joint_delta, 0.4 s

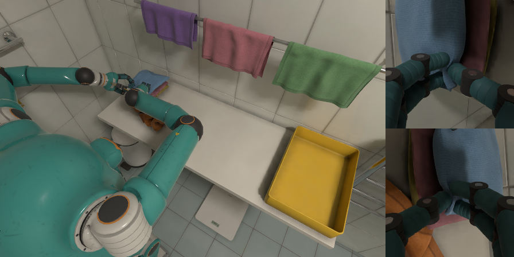R joints 93 12 -82 81 -148 52 -85, 535 234 927, 62 50 -61, 69 3 72, 0, tips 0 -7 144, 12 8 146, -12 10 146. L joints 36 85 -37 120 -136 41 -120, 528 327 928, 73 -18 -66, -67 -3 -74, 0, tips 0 7 143, 12 -8 145, -12 -9 146. Torso joints 469. Base. Camera 35 -438 1667, 48 37 -79, 58 -81 -2

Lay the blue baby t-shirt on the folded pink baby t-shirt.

R498500498501500501501501t500511495i500490496m500488495 L500498498500501502499500t500490496i500508496m500510496 B500500500
